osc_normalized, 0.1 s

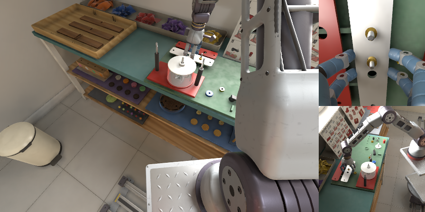R 934 -42 42, 0 0 -100, -83 56 0, 50, tips 18 -33 146, 18 33 146, -18 33 146, -18 -33 146. Head -5 56. Camera 301 184 534, 55 -5 -83, -9 -100 0

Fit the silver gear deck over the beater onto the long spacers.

[0.000, 0.000, 0.028, 0.000, 0.000, 0.000, 0.44, 0.000, 0.000, 0.000, 0.000, 0.000, 0.000, 0.000, 0.000, 0.000, 0.000, 0.000, 0.000, 0.000, 0.000]
